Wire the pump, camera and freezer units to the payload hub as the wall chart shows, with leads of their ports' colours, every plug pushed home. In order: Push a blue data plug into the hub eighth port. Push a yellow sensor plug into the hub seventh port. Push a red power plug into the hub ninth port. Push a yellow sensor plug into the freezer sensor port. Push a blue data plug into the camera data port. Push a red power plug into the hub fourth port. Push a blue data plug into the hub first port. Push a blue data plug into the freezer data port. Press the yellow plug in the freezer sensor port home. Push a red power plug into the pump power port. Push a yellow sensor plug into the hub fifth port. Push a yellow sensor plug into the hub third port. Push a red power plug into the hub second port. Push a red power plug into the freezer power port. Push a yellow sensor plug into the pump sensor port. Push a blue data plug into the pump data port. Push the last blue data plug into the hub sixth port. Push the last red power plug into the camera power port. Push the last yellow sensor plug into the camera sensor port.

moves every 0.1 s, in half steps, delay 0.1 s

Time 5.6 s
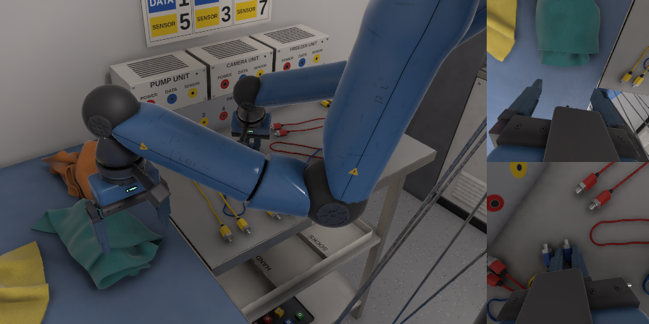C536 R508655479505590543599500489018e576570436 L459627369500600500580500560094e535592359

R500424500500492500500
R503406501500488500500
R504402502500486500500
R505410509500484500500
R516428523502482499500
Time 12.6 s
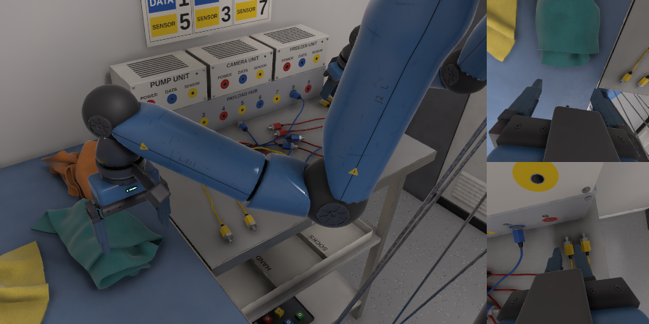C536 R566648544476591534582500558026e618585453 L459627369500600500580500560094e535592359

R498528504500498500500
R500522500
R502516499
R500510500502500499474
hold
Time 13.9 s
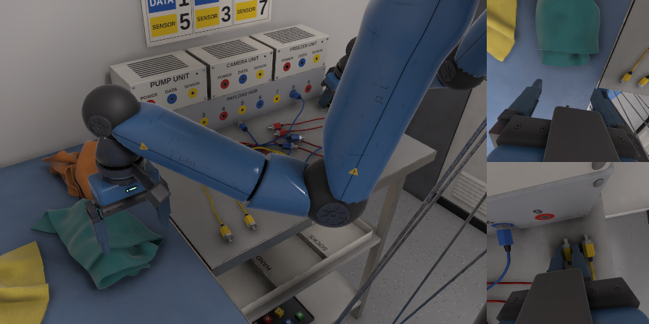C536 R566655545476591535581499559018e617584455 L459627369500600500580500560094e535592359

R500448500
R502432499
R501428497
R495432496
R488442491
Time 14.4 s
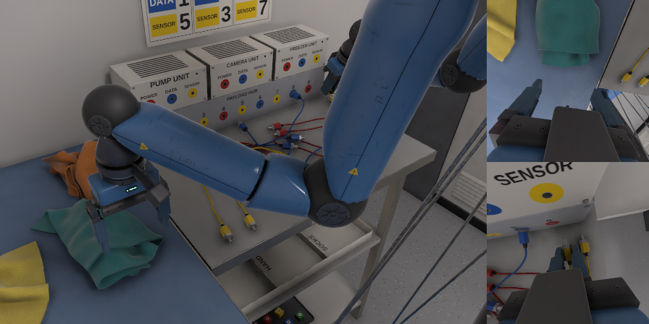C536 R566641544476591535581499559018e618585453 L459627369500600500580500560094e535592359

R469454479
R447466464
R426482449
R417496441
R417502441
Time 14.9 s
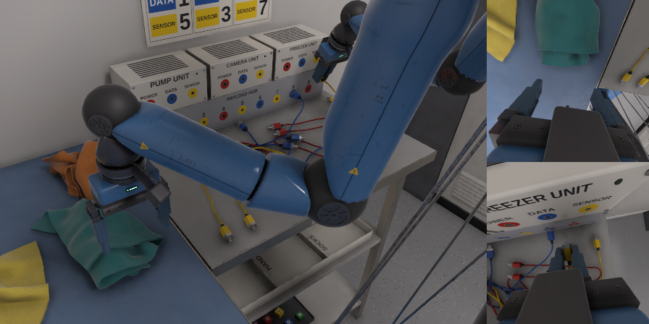C536 R555630537476591535581499558018e614585451 L459627369500600500580500560094e535592359

R423506447
R439518458
R458532470498498501500
R478542483
R491548496
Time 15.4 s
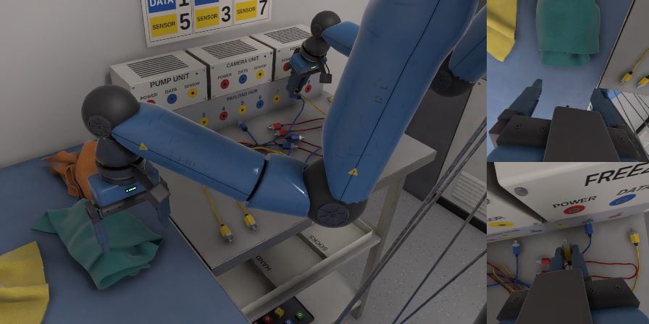C536 R536635524476591534581499559018e608585448 L459627369500600500580500560094e535592359

R492548510
R488542519
R487526520
R487512517
R493504511
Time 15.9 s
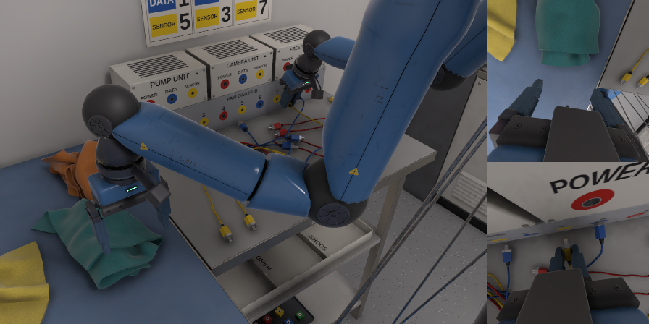C536 R533646526476591534581500559018e604582451 L459627369500600500580500560094e535592359

hold
hold
hold
R500500500
R495500503501500502500
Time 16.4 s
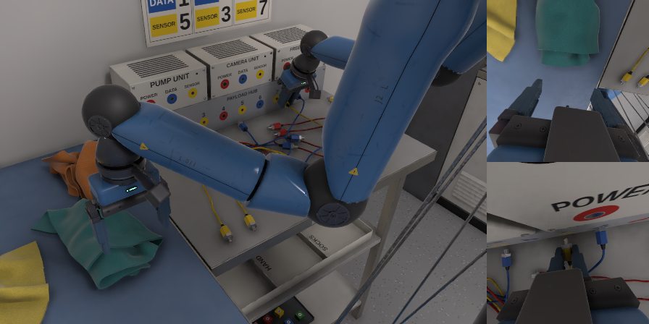C536 R532647528475591534581500559018e603581452 L459627369500600500580500560094e535592359

R493500507
R494500509
R493500511
R491498515
R487496517501500502500
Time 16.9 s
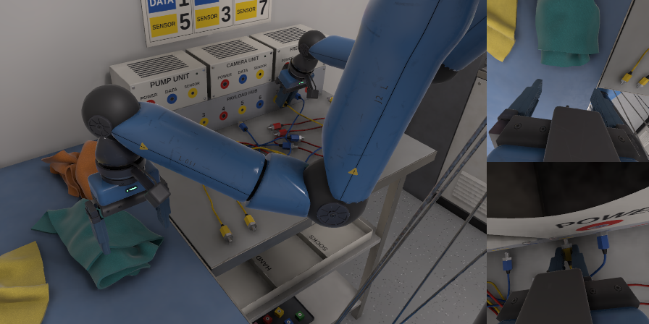C536 R530647530475590534581500559018e601580454 L459627369500600500580500560094e535592359

R483496522504500502500
R481496526
R482496525505500504500
R487496517
R494498509502500503500
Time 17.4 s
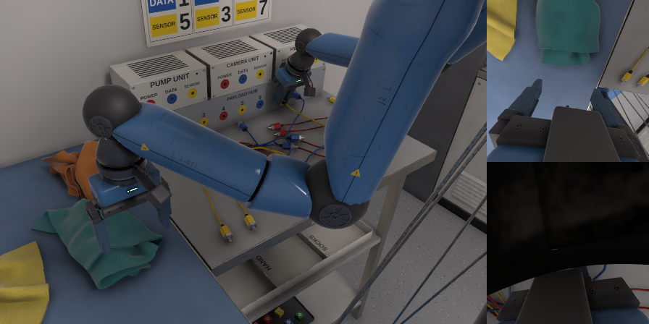C536 R529647532475591534581500559018e599577457 L459627368500600500580500560094e535592359

R498498501501500502500
R500500500
R499500498
R500500500500500500500
hold
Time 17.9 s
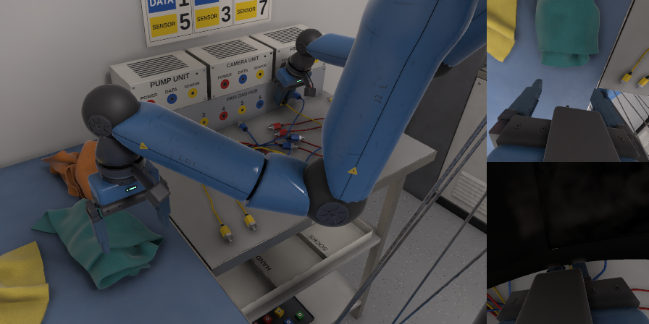C536 R529647532475590534581500559018e600578456 L459627369500600500580500560094e535592359

hold
R500500500500500500511
hold
hold
hold
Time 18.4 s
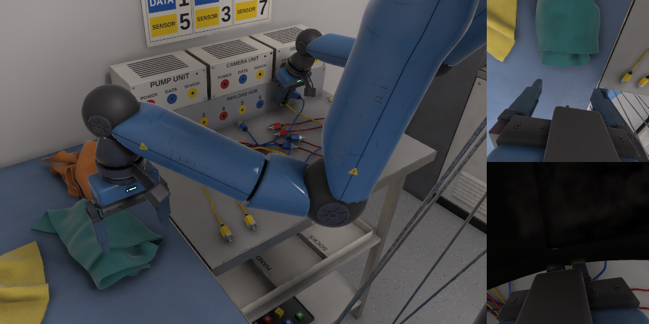C536 R529647532475591534581500559023e599578456 L459627369500600500580500560094e535592359

R501496497
R507476489
R516458476500494500500
R512462467500476500500
R505478462500458500497
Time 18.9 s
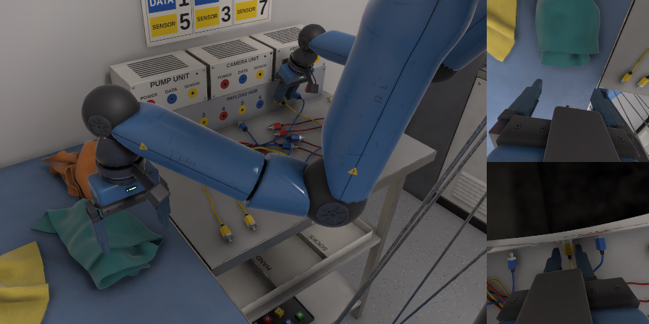C536 R530642529474591534580500561029e602581453 L459627369500600500580500560094e535592359

R497494462500440500500
R493506462500428500500
R490512461500424500500
R489514460499422498500
R489512462499426498500
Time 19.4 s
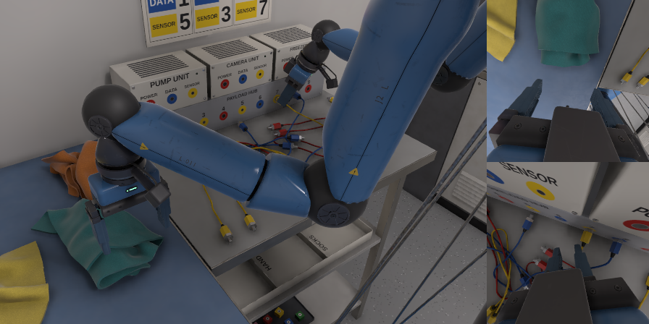C536 R530641518460591515534499594026e607583451 L459627369500600500580500560094e535592359

R491508466500432500500
R494508471500442500500
R494506475500452500500
R496504482500464500500
R497502488500476500500
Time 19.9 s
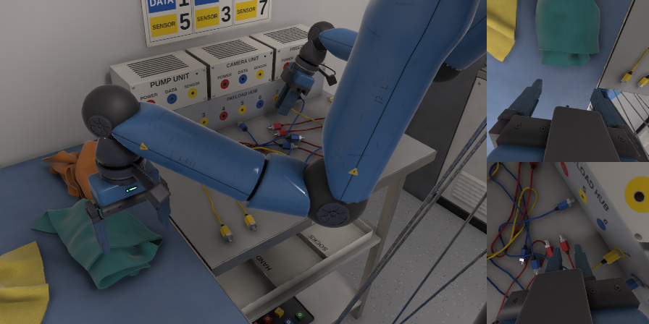C536 R527644509460591489474500597026e604580456 L459627369500600500580500560094e535592359

R499502494500488500500
R499500498500496500500
hold
hold
R496512498500498500500
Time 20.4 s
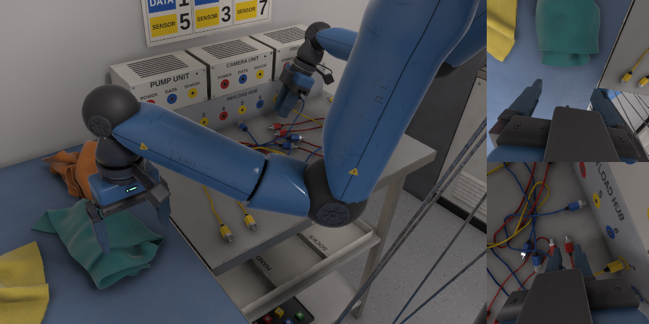C536 R527644508461591485463500593026e602579458 L459627369500600500580500560094e535592359

R493526497500494500500
R493532497500494500500
R494532499500496500500
R497528499
R500522500
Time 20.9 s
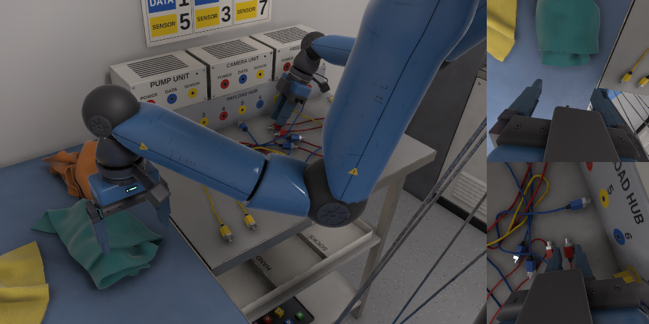C536 R525652507462591483459500591026e600577460 L459627369500600500580500560094e535592359

R502516499
R500510500500500500474
R500506500
hold
hold
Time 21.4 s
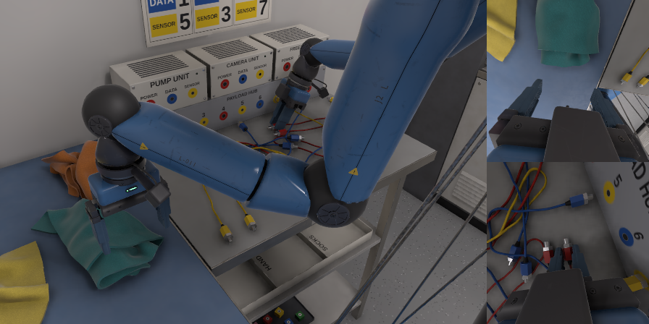C536 R525655507462591483459500591018e598575461 L459627369500600500580500560094e535592359

hold
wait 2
R500474500500502500500 L517502524503512501460
R500446500500504500500 L536504551505526504460
R502426499500514500500 L551504567508538505460
R502418499500524500500 L563504579509544504460
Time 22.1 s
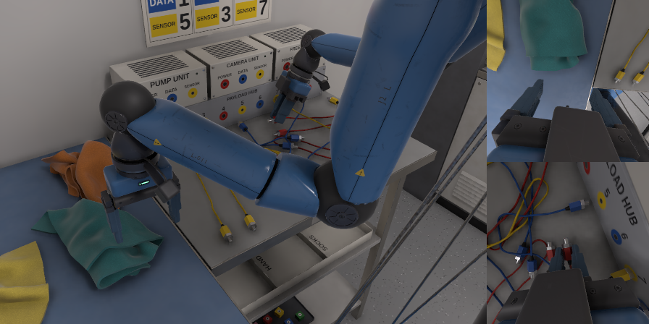C536 R525647507461591484462500592018e600577459 L464628377498600503587500548083e539592359

R503422501498528501500 L567506586509546504460
R507434503498530501500 L565508589511546503462
R517442516500536500500 L565508589510548501500
R533450531499542498500 L565508589512548500500
R557466550499546498500 L565506589512548500500
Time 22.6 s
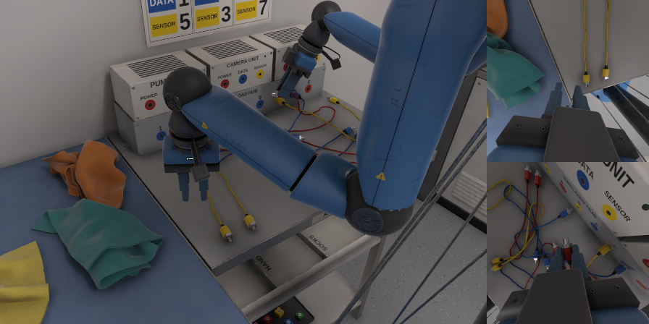C536 R527630508458591495487499599018e606582453 L480629398499599511599500510023e549593357

R575486564500548500500 L565506589511548498500
R585496572500550500500 L567506590511548495500
R587500576500550500500 L566506591511548495500
R583500573502548499500 L565508589511548495500
R577506568502546499500 L565508589511546495500
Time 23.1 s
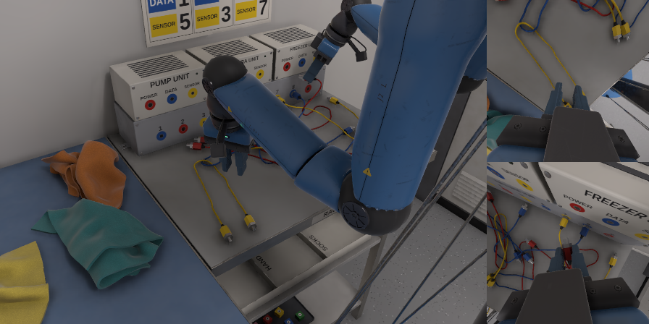C536 R550625528461591516538500593018e614585452 L500632426508598519592500460023e549593357

R561520557500544500500 L565506589510546494500
R543538544500544500500 L565506589509548492500
R522560531502542499500 L563506590509548492500
R504576521502538499500 L563506590509548492500
R491570520502530499500 L563506590506548491500
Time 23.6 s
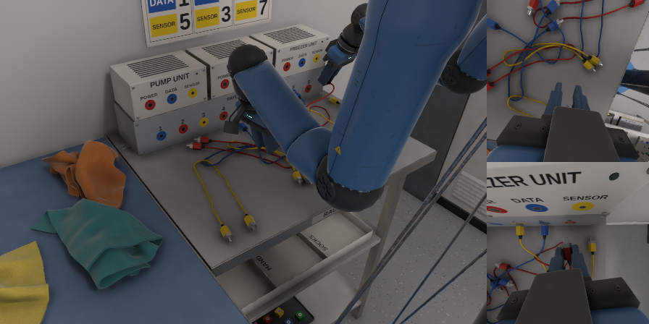C536 R562636541471591530572500569018e618585453 L518634450523595520565500424023e542592367

R483552522500520500500 L565506589505548490500
R482532520500510500500 L563506590505546490500
R485516518 L560506590504544491500
R492506510 L550508582505540492500
L535514572503532493500
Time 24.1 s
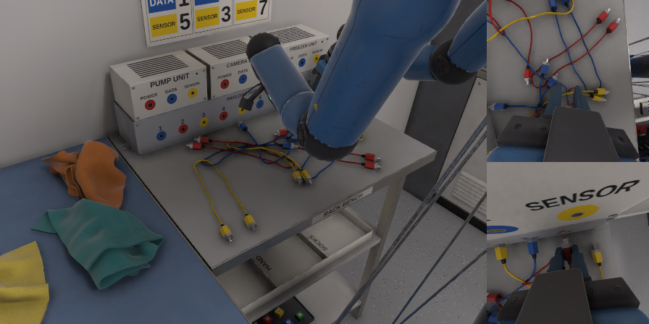C536 R558647547475591534581500559018e613582458 L535636475538592510526499403023e537586390

L512522558501520494500
L492526547501510497500
L483526534502504499500
L483520522
L490510511
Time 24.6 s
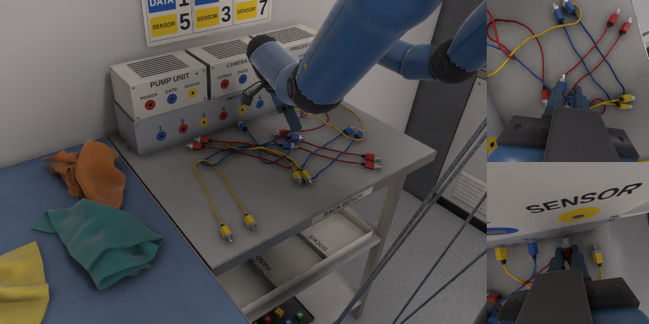C536 R558647547475591534581500559018e613582458 L537643488543590505512500401023e533575409

R500498500
hold
hold
hold
hold
R496502505
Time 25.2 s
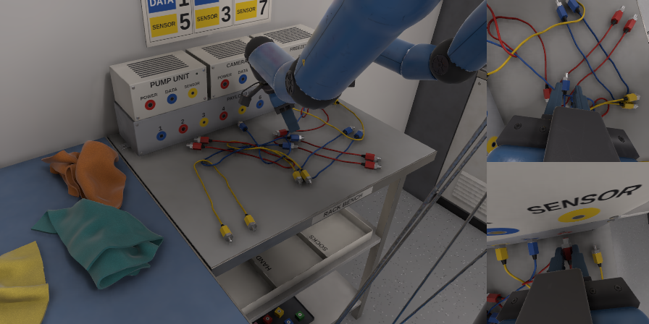C536 R558646547475591534581500559018e613582458 L536644489542590505512500401023e533574411

R492502510
R493500511
R493498511
R490498514
R487498520503500501500
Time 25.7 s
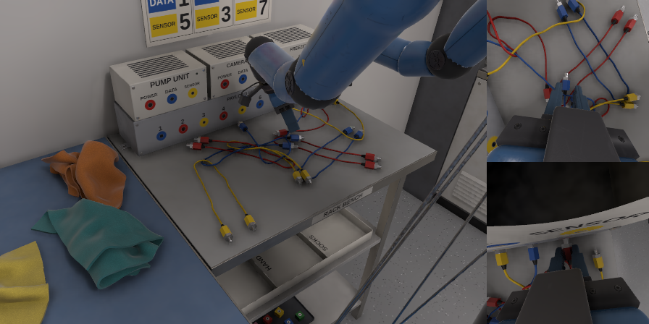C536 R557647549475591534581500559018e611580461 L536644489542590505512500401023e533574411

R482498525504500502500
R480496529
R482496528505500504500
R487496520
R493498511504500502500
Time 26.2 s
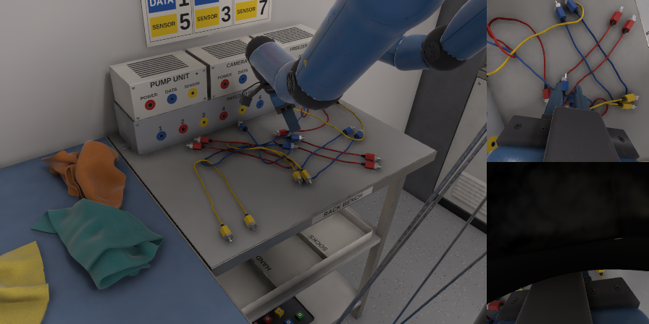C536 R555647551476591533581500559018e609578465 L536643488542590506512500401023e533574411

R499500503503500501500
R498500501
R498500501
hold
hold
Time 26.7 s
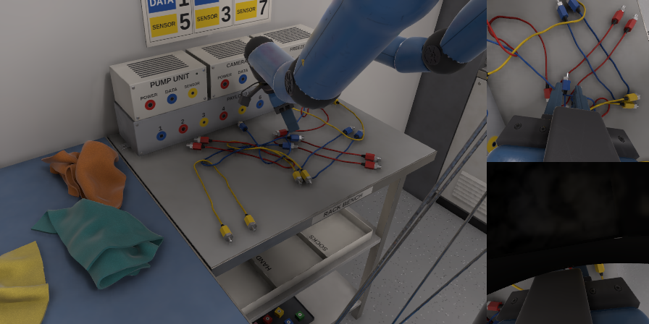C536 R555647551476591534581500559018e610579463 L536644489542590505512500401023e533574411

R497500502500500500511
hold
hold
hold
R502496499
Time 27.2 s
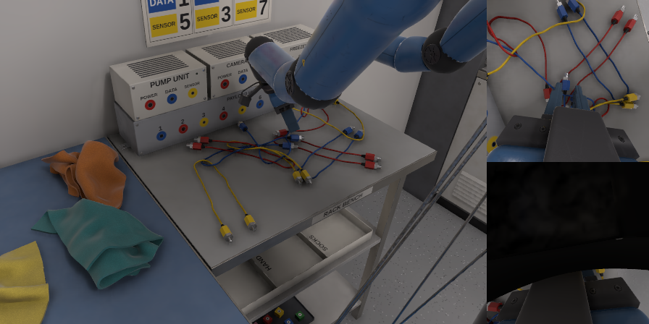C536 R555647551476591534581500559029e609578464 L536644489542590505512500401023e533574411

R508480490
R516466481
R526466482500498500500
R535476488500496500503
R549494496500492500500
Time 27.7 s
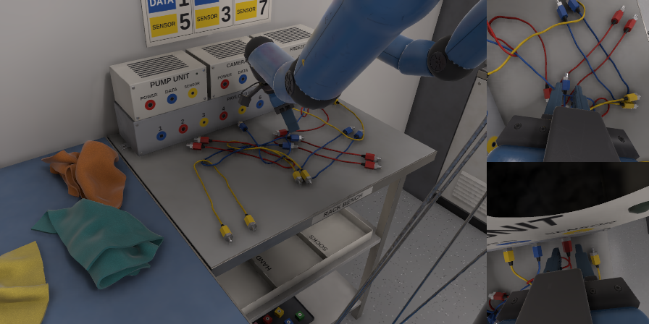C536 R558641548475591534580500559029e613582459 L536644489542590505512500401023e533574411

R558510502500490500500
R554516507500492500500
R545516508500494500503
R535512504500494500500
R524508501
